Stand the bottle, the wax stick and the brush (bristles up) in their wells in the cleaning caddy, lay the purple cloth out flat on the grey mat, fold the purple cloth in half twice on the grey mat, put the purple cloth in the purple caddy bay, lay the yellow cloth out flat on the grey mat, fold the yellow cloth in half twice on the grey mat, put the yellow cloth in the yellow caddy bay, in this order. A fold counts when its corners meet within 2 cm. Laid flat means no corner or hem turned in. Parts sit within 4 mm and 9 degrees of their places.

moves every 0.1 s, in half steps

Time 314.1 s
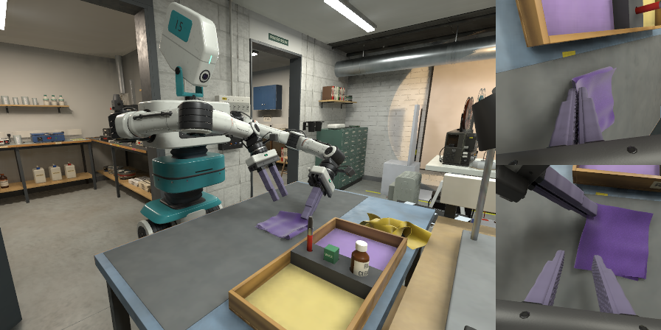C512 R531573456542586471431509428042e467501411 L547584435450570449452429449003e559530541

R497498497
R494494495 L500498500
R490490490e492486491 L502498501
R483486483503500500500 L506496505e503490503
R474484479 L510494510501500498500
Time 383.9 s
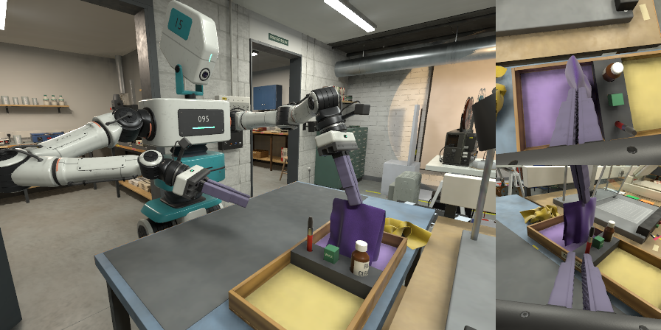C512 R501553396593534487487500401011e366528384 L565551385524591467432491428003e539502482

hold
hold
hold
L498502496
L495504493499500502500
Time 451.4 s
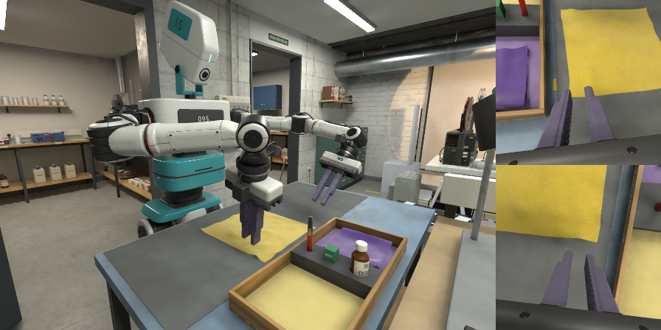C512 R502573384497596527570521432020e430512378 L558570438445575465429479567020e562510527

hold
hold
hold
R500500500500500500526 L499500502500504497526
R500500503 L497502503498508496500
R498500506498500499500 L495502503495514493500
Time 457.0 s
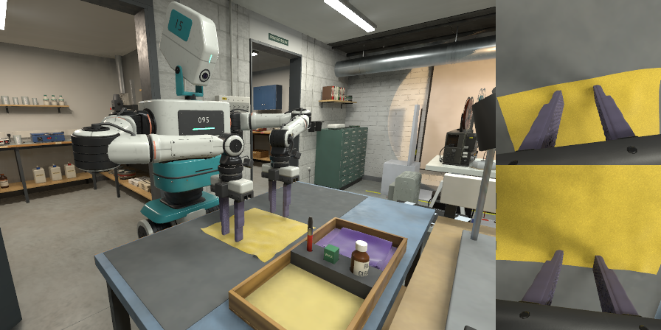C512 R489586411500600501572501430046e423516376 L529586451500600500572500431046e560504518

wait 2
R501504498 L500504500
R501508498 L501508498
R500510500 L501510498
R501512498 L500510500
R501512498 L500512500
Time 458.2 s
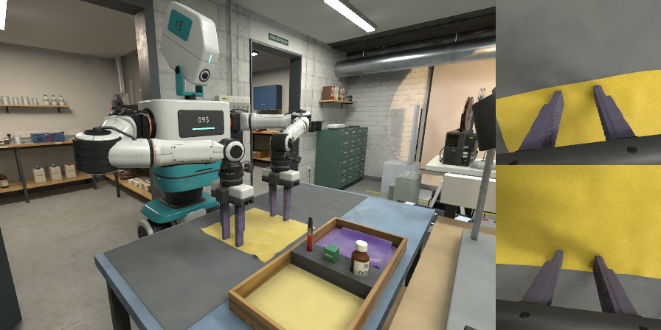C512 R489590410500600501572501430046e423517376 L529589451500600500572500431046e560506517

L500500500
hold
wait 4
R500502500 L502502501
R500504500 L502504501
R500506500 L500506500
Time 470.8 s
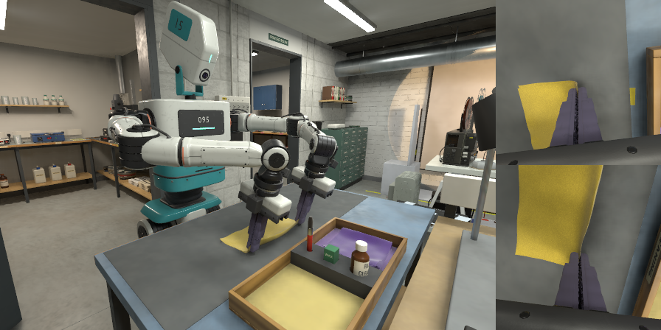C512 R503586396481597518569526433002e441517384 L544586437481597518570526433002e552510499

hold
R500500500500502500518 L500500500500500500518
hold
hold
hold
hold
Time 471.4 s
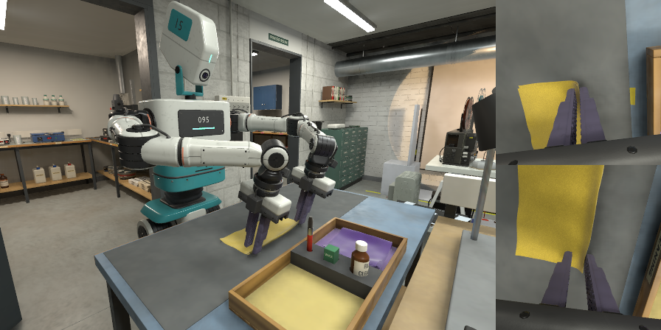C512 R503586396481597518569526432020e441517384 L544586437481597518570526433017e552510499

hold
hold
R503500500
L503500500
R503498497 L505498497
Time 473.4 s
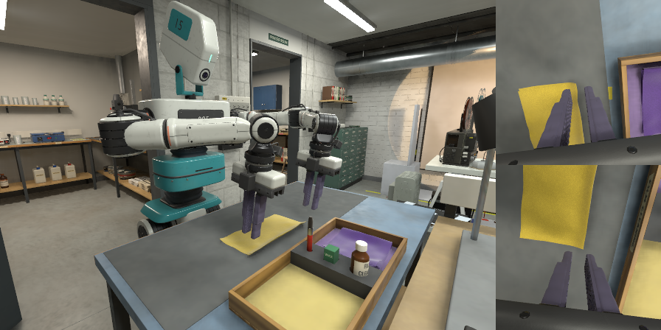C512 R502573391489599510571514431020e435509380 L552573435490599510571514431020e555502504

L499500502
hold
R502500501500502500540 L500500500500500500527
R499502504500504497540 L500500500500502500500
R499502507500508497540 L498502499500506500500
R497502513498514496540 L495502496498514499500
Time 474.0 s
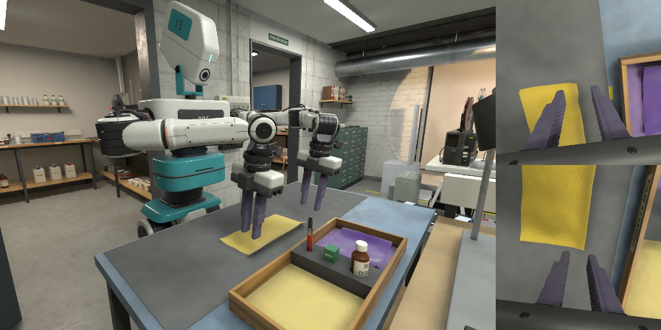C512 R502573391491599510569513429037e434509380 L552573435490599510570514430047e555502504

R498504522496522492533 L493502497498522499500
R497506526495528491500 L489504494496526499500
R497506529496532489500 L488504493496530499500e498496499
R499506530496534489500 L488504496496532499500
R497506529496534489500 L488502496496532499500
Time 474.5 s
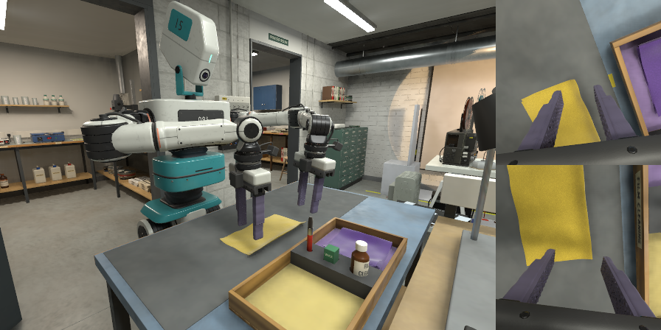C512 R502575398501600507551505414070e427511377 L549574434493599509552511415047e554502503

R497504529496534489500 L489504494497532500500
R497504529496534489500 L488506493497532500500
R497506529496534489500 L488506493496530499500
R497506529496534489500 L487504494496530499500
R497502529496534489500 L487504494496532499500
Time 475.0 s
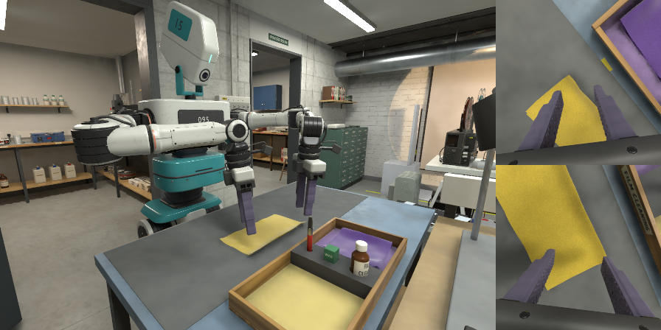C512 R501576407514599499517496402070e423513376 L545575432496600507521508403047e554503503

R494502529495534491500 L486504491496532499500e498496496
R496502530493534489500 L486504491497532500500
R497504529494534488500 L488502493497530500500
R496504527496534489500 L489504494496530499500
R494506526496534489500 L488506493496532499500
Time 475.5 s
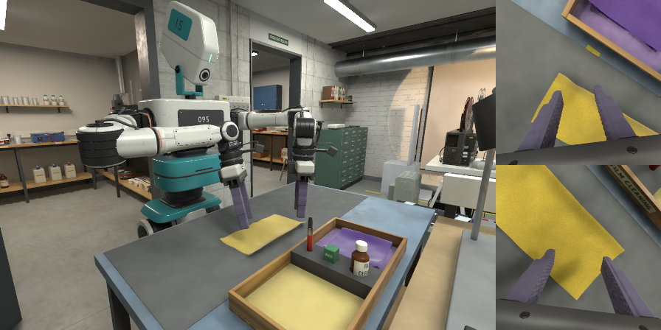C512 R500577414523597487483491402070e426514377 L542576430499600504491504400047e554503502

R496506527496534489500 L488506493496532499500
R496506527496534489500 L488504493496530499500
R499506527496532489500e533506514 L482506490497530500500
R504508527496530489500 L476510485497532500500e493500487
R512510523497528487500 L470514480498532499500
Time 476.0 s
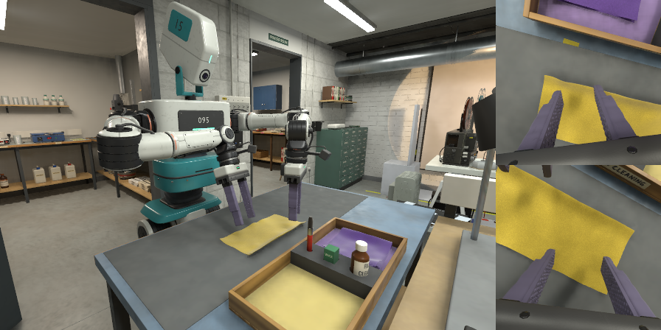C512 R500579422527593476453491412070e434517380 L537578427500600501461501408047e553504500

R518514522500526487500 L462518474498530499500
R522520520500524487500 L457524470500530500500
R528520520500520487500 L456524469500530500500
R527518517500516487500 L458522469499526502500
R521516515500514490500 L465520474499522502500
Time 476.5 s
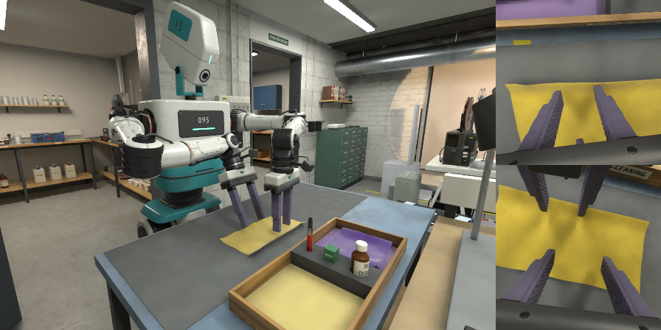C512 R506583427532590469436497423070e442523386 L527583420501600501438501421047e547507491

R515510510499510494500 L477514481500514500500
R509506508500506497500 L486506489498508499500
L494502495
L498500499500502500500
R500500500501500498500
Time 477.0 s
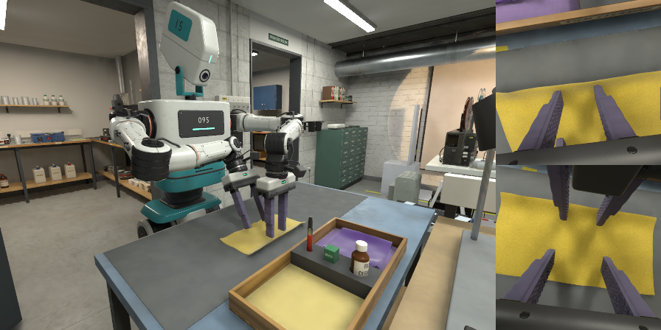C512 R509585429533588467430499428070e445525388 L522586416501600500431501428047e545509487

hold
hold
R500504500 L500504500
R500508500 L500508500
R501510498 L500512500
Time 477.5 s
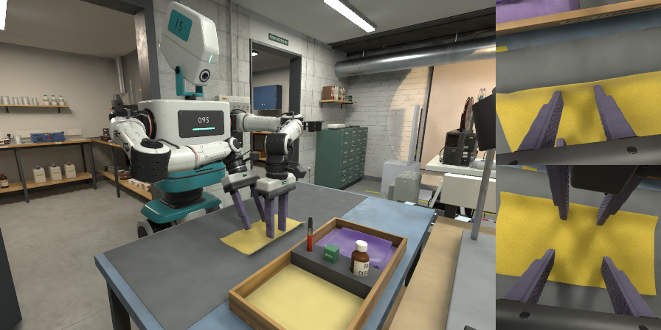C512 R509586429534588467430500428070e444525388 L522587416501600501431501428047e545509487

R501510498 L500512500
R500510500 L500512500
R500510500 L500508500
R500508500 L501506498
R500506500 L501506498
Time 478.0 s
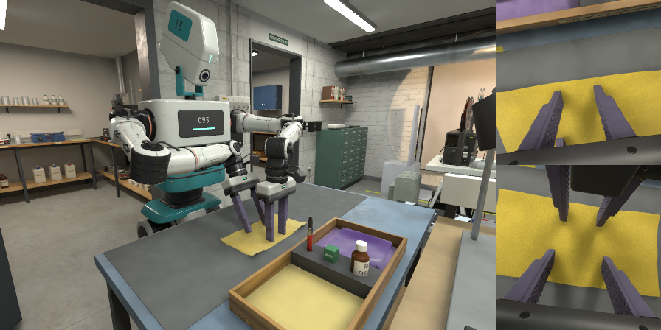C512 R509588429534588467430500428070e444526388 L522589416500600501431501428047e544511487

R500500500 L500500500
hold
hold
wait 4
R500504500 L501504498
R501504498 L501506498
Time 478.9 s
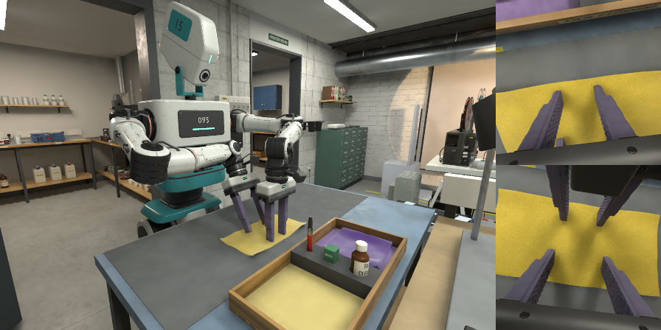C512 R509588429534588467430500428070e444526388 L522589416500600500431501428047e544511487

R501506498 L500508500
hold
hold
R501508498
hold
hold
R500506497500500500497 L500508500500500500497
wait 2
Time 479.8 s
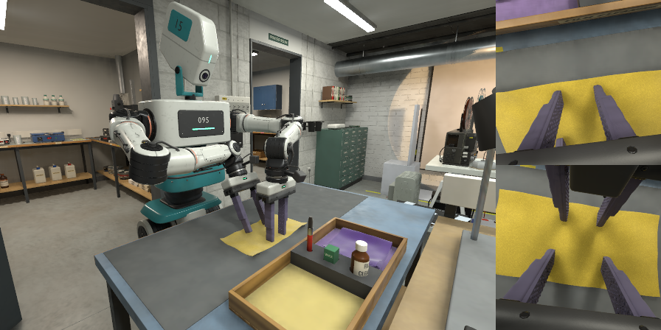C512 R509588429534588467430500428070e444527388 L522589416501600500431500428047e544511487

R501508498500500503508 L500506500500500500508
R501506498500500503497 L502506501500500500497
L502508501
R500506497500500500500
R500508497500500500497
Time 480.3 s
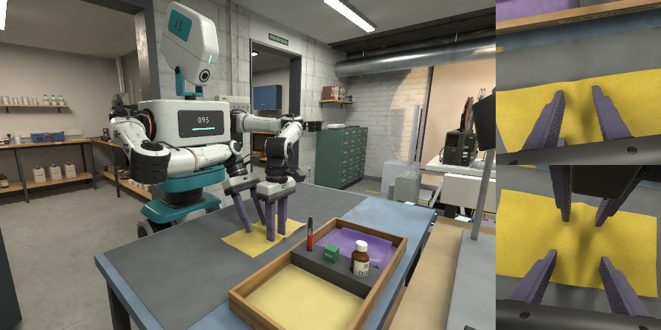C512 R509588429534588467431500428065e444526388 L522589416501600500431500428041e545511488

L500508500502500501497
R500506500500500503497
L500508500500500500497
R500508497500500500497
L502508501500500500497
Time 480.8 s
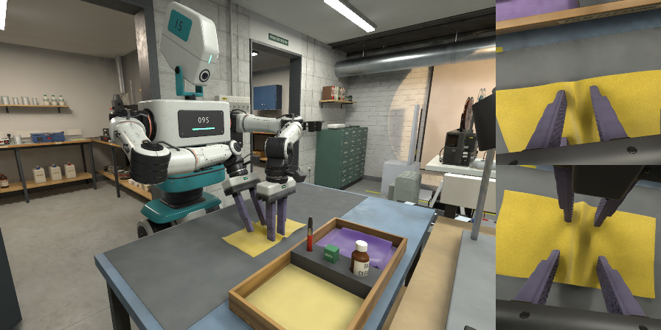C512 R509588429534588467431500428056e444527388 L522589416500600500431500428036e544511487

R498508499500500500497
L500506500502500501497
R498508499500500503497 L500508500
L500508500500500500497
R500508500502500501497
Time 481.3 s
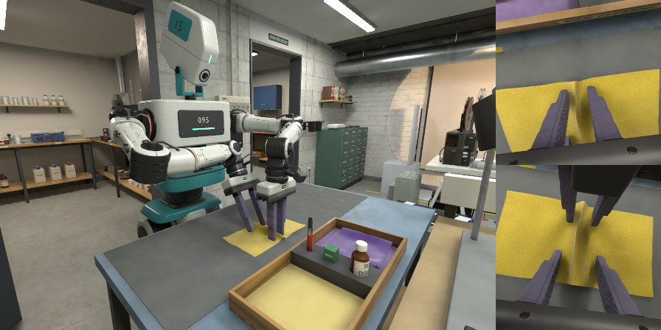C512 R509588429534588467431500428050e444526388 L522589416500600500431500428028e544511487

L502508501500500500497
R498508499502502501497
L502508501500500500497
R500508500499500502497
L500508500502500501497
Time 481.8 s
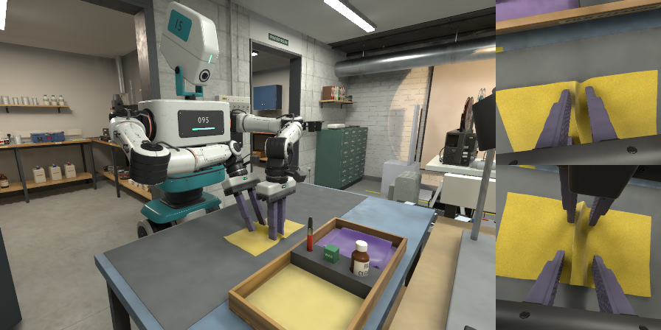C512 R509588429534588467430500428042e444527389 L522589416500600500431500428023e545511488

R498508499502500501497
L500508500500500500497
R498508499502500501497
L502508501500500500497
R498508499500500503497
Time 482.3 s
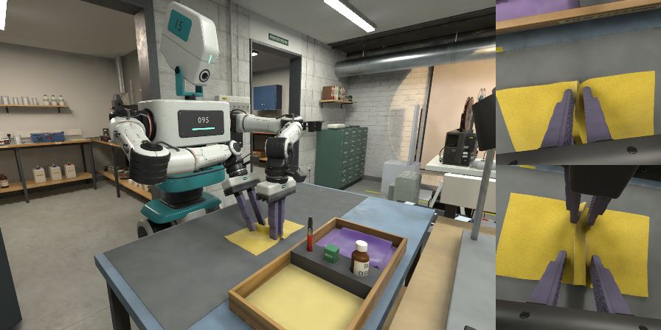C512 R509588429534588467430501428037e444527388 L522589416500600500431500428015e545511487

L500508500500500500497
R500508500500500500497
L500508500500500500497
R498508499502500501497
L502508501502500501497
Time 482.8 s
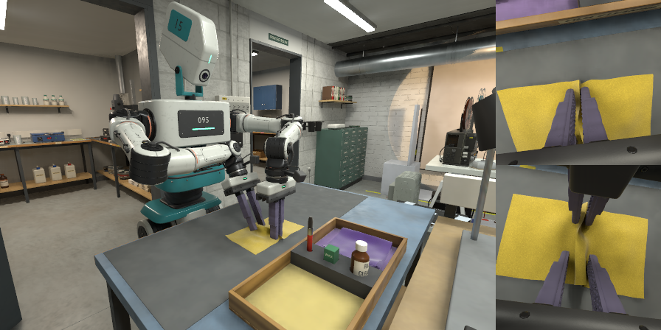C512 R509588429534588467430500428028e444527388 L522589416500600500431500428010e545511488

R498508499500500503497
hold
R500508500500500500497 L500508500
hold
R498508499502500501497
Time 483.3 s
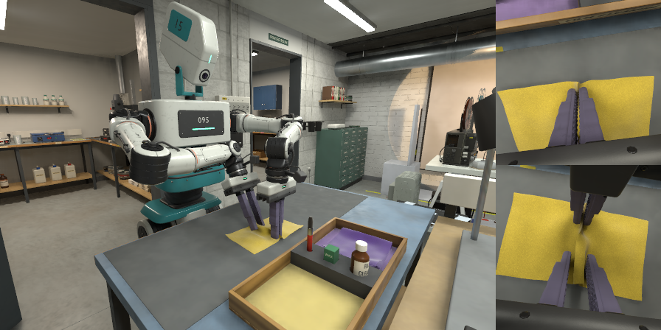C512 R509588429535588467430500428023e444527388 L522589416500600500431500428005e544511487

hold
R498510499500500503497
hold
R498508499502500501497
hold
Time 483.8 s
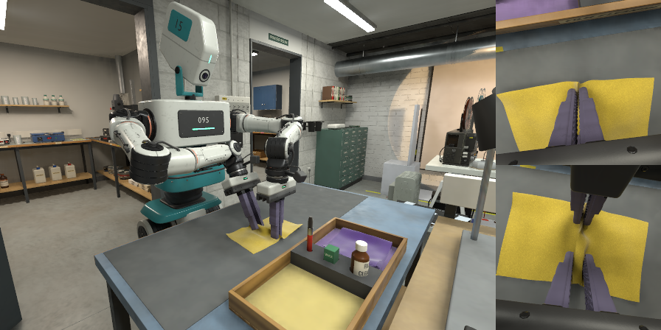C512 R509588429534588467430500428016e444527388 L522589416500600500431500428004e544511487

R498508499502500501497
hold
hold
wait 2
R500508500499500502511
hold
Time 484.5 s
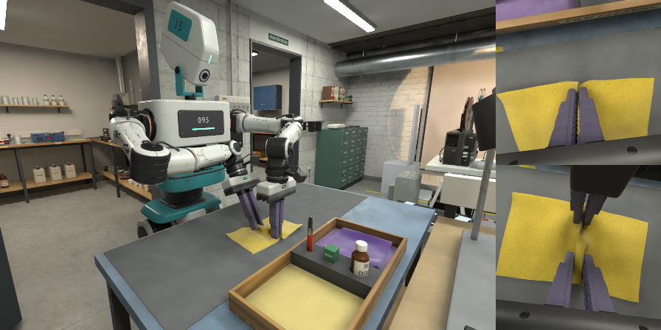C512 R509588429534588467430500428014e444527388 L522589416500600500431500428004e544511487

hold
R498508499502500501500
hold
hold
R500508500
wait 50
R501506498
R500504500
R500502500
R500500500
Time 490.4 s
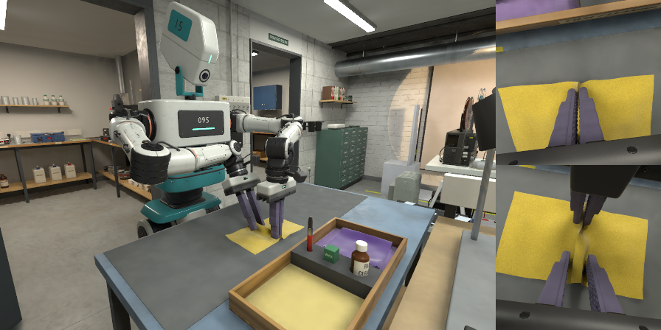C512 R509588429534588467430500428025e444527388 L522589416500600500431500428004e544511487

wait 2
R501500498
R501500498500500500510
R502500501
R503500503
R505500504
hold
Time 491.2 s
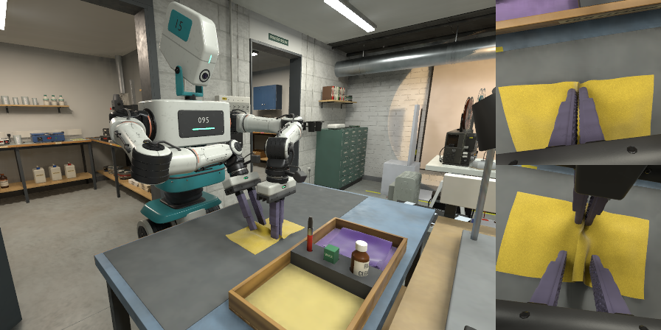C512 R510588429534588467430500428035e445526389 L522589416500600500431500428004e544511487

R502502501
hold
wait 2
R502502501
hold
R503504500
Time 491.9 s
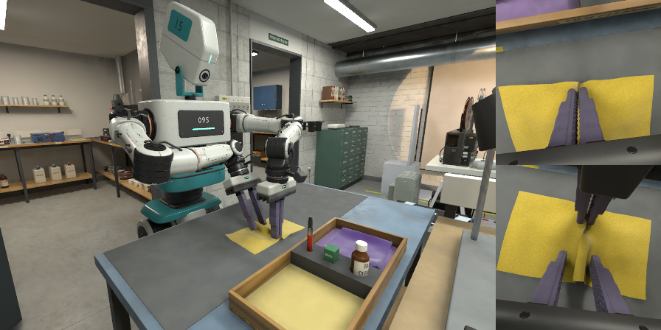C512 R510588430534588467430500428035e445527389 L522589416500600500431500428004e544511487

R501506498
R500506500
R500508500
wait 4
R500508500502500501497
hold
hold
R500508500500500500508
R500508500499500502497
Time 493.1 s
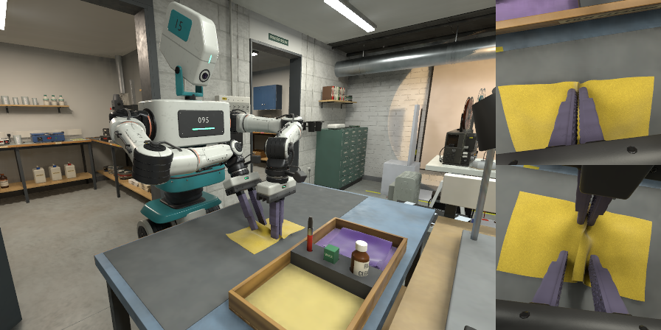C512 R510588430534588467430501428033e445527389 L522589416500600500431500428004e544511487

hold
hold
R500508500502500501508
R500508497502500501497
hold
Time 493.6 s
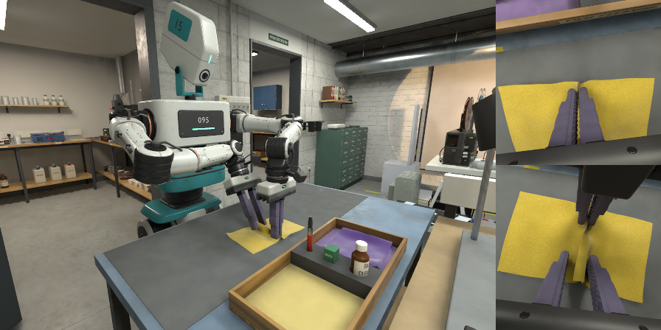C512 R510588430534588467430500428030e445527390 L522589416500600500431500428004e544511487

hold
R498508499499500502496
hold
hold
hold
hold
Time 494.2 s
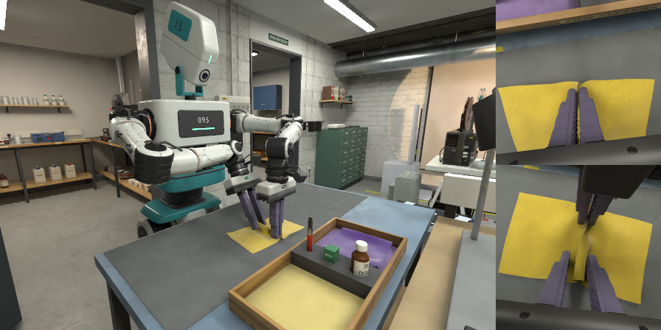C512 R510588430534588467430500428026e446527390 L522589416500600500431500428004e544511487

R498508499502500501497
R498508499502500501496
hold
R498508499500500503497
hold
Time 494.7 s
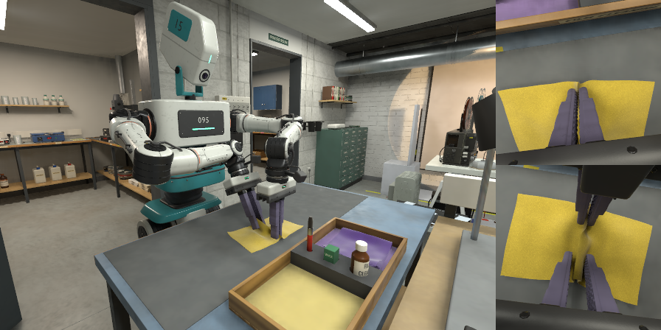C512 R510588430534588467430500428020e445527390 L522589416500600500431500428004e544511487

R498508499502500501497
hold
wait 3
R498506499
R498502499499500502505
R500498497
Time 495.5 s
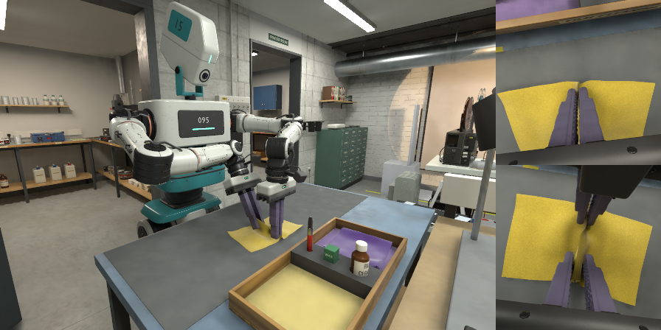C512 R510588430534588467430500428017e445527389 L522589416500600500431500428004e544511487

R500496497
R500494497
R501494498502500501505
R501498498502500501497
R501500498500500500500
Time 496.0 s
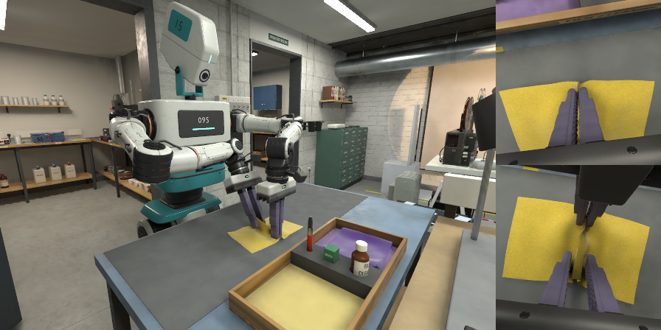C512 R510587429533588467430500428022e445526389 L522589416500600500431500428004e544511487

hold
hold
hold
hold
R500500500500500500497
R500500500500500500496
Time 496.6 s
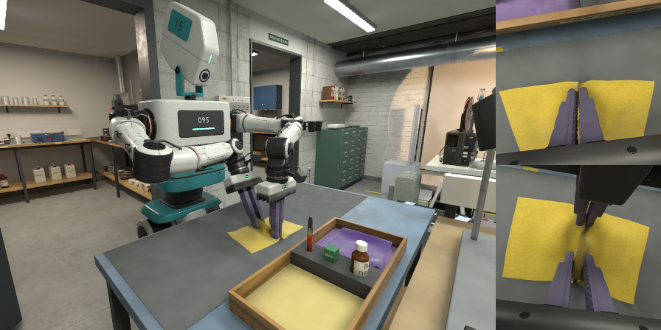C512 R510587429534588467430500428015e445526389 L522589416500600500431500428004e544511487

hold
R500502500500500500497
hold
R500502500500500500497
hold
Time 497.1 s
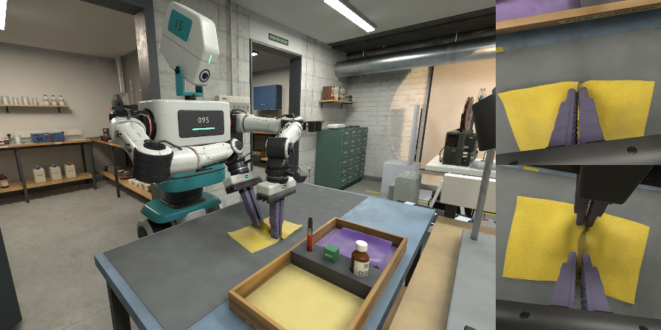C512 R510587429534588467430500428008e445526389 L522589416500600500431500428004e544511487

R501500498500500500497
hold
hold
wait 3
R500500500500500500497 L500506500498500499497
R500498500498500499500 L500504500
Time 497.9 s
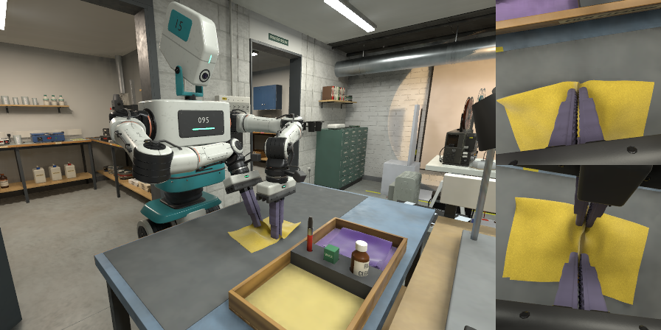C512 R510586429534588467430500428003e445526389 L522589416501600500431500428004e545511488

R500492500497500497500 L500498500498500496500
R500490500497500495505 L500490500497500495505
R500486500495500493500 L500480500494500495505
R500484500494500495500 L500474500492500494505
R500480500494500495500e507482501 L498472499495500493500
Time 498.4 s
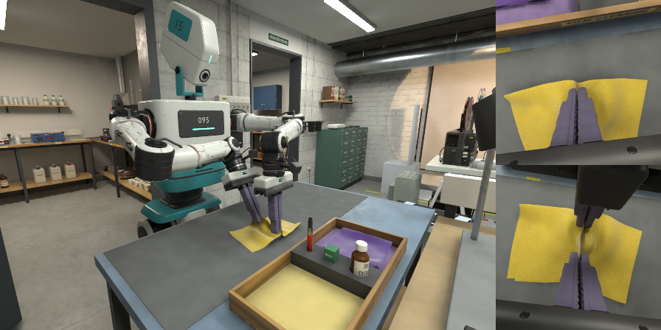C512 R510583429538585463430500429003e446525389 L522585416505600495431500428002e546508489

R500476497492500494500e508470496 L497470497495500493500
R498470493495500493500e505462494 L495466493494500495500
R495466491495500496500 L495462491495500496500
R492464488495500496500e498458493 L494458488497500495500
R490462490495500496500e498446490 L493460487497500495500
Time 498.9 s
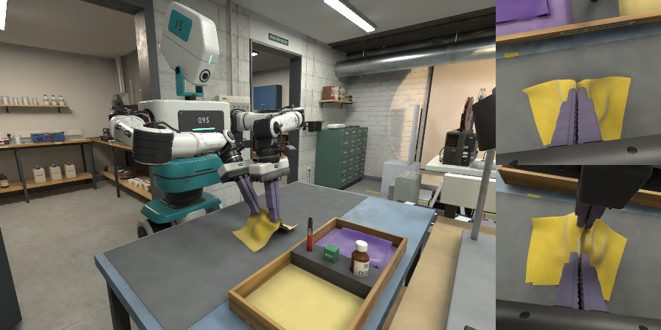C512 R509574427543580459430500428003e447515388 L520574414511599490431501428002e546503489

R489462488497500497500 L491460485e491476492
R490464487498500499500 L490460487497500497500
R490466484498500499500 L488462483
R487470484 L485470483
R485472480498500499500 L484472482
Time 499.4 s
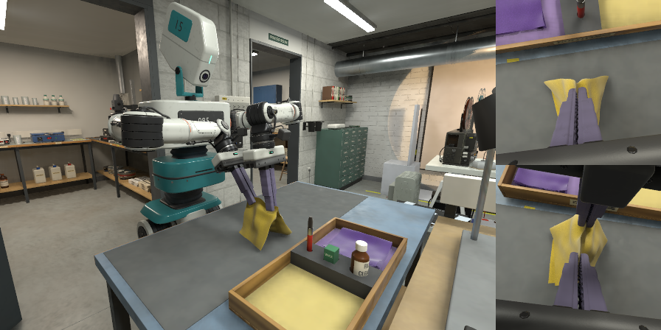C512 R506564423544579458431500428003e443507385 L517564410513599488431500428002e542497486

R484474479 L483474483
R484478479 L482478480
R484482482 L485482480
R485488483 L485490483
R487494484 L486494486
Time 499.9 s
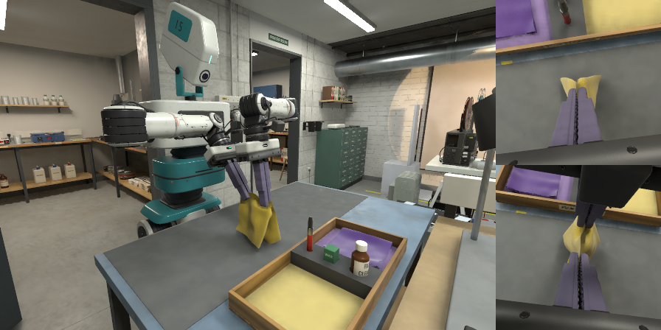C512 R501559418544579457431500428003e436504381 L513559405513599489431500428002e537495481

R487498487 L489498488
R489498491 L490500490
R492500494 L494500492
L497500495
R500500497
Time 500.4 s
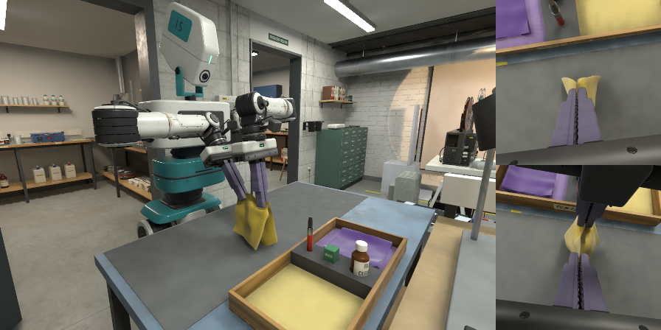C512 R499559416544579457431500428003e432504379 L511559402513599488431500428002e535495479

hold
R500500500
hold
hold
hold
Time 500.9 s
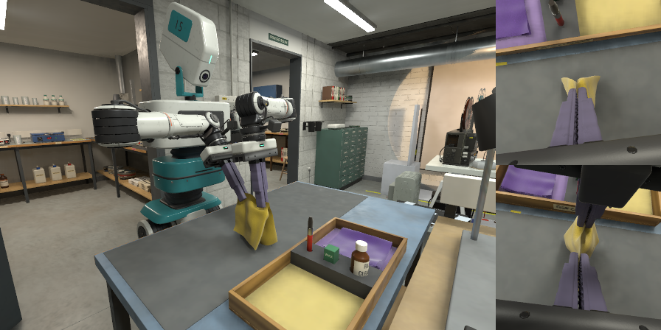C512 R499559416544579457431500428003e432504379 L511559402513599488431500428002e535495479

hold
hold
hold
hold
hold
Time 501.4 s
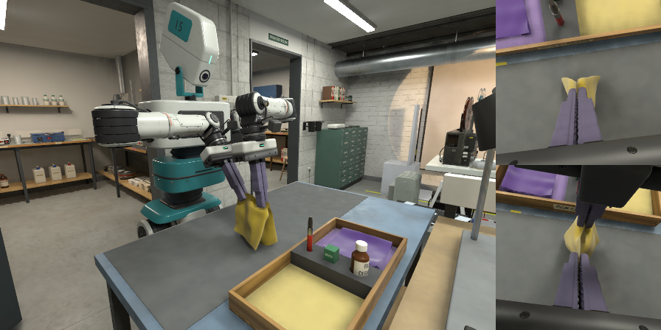C512 R499559416544579457431500428003e432504379 L511559402513599488431500428002e535495479

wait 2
R500502503 L502502501
R503506505 L503504505
R506508508 L506506508
R510508510 L511508509
R510506513 L512508510
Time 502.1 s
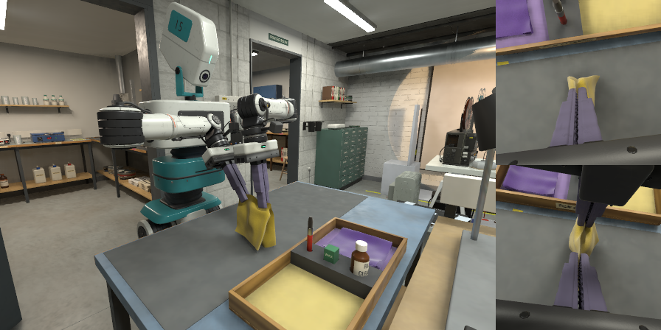C512 R500561417544579457430500428003e435505380 L512560404513599488431500428002e537496480

R513504516499500502500 L513506513
R515504517e529492516 L515502517497500500500e521494522
R516504518499500502500 L518502520
R518502520499500502500e529484518 L519502521497500503500
R518502520499500502500e529478521 L518504520
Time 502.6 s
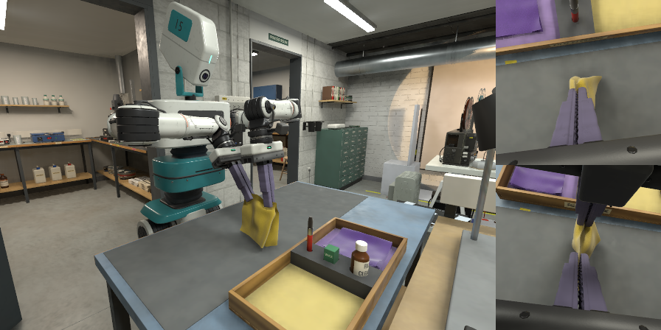C512 R504562422543579456430498428003e442503384 L517561409512598486431498428002e542496486

R517502517499500502500 L519502518499500502500
R517502517497500503500e528490520 L519500518499500502500
R516502518 L519500518497500503500
R516504521497498500500e526490521 L519504521
R518504520497498500500 L518504520499500502500
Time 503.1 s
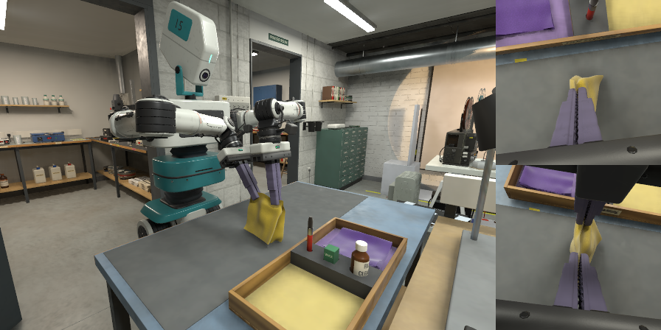C512 R509563427542579454431495428003e450500390 L522562414510598484431495428002e548496493

R519502518497500503500e525482526 L516502518499500502500
R518504520 L516504518497500503500
R518504520499500502500e522490523 L516506518497500503500
R516508518497500503500 L516508515497500503500
R516510515497500503500 L516510515497500503500
